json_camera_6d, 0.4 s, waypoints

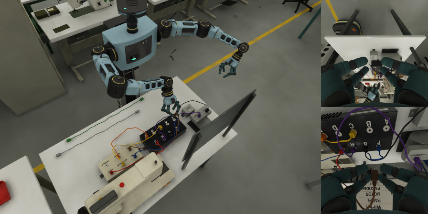R 81 39 1281, 24 85 48, 84 -42 33, 20, tips 19 -19 109, 19 18 108, -19 13 129, -19 -13 129. L 459 -238 1457, -44 72 53, 61 68 -42, 24, tips 19 20 109, 19 -20 109, -19 -21 131, -19 21 131. Base. Camera 1306, 6 -55 -83
{"right": {"position": [0.081, 0.039, 1.281], "rotation": [-0.484, -0.324, 0.813, 0.843, -0.423, 0.334], "gripper": 0.020, "thumb": [0.019, -0.019, 0.109], "index": [0.019, 0.018, 0.108], "middle": [-0.019, 0.013, 0.129], "ring": [-0.019, -0.013, 0.129]}, "left": {"position": [0.459, -0.238, 1.457], "rotation": [0.661, -0.136, 0.738, 0.607, 0.676, -0.419], "gripper": 0.024, "thumb": [0.019, 0.020, 0.109], "index": [0.019, -0.020, 0.109], "middle": [-0.019, -0.021, 0.131], "ring": [-0.019, 0.021, 0.131]}, "base": [0.000, 0.000, 0.000]}

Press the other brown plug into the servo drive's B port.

{"right": {"position": [0.047, 0.071, 1.364], "rotation": [-0.485, -0.328, 0.811, 0.843, -0.423, 0.333], "gripper": 0.021, "thumb": [0.019, -0.019, 0.109], "index": [0.019, 0.018, 0.109], "middle": [-0.019, -0.002, 0.122], "ring": [-0.019, 0.002, 0.122]}, "left": {"position": [0.459, -0.238, 1.457], "rotation": [0.661, -0.137, 0.738, 0.607, 0.676, -0.419], "gripper": 0.023, "thumb": [0.019, 0.020, 0.109], "index": [0.019, -0.020, 0.109], "middle": [-0.019, -0.021, 0.130], "ring": [-0.019, 0.022, 0.130]}, "base": [0.000, 0.000, 0.000]}
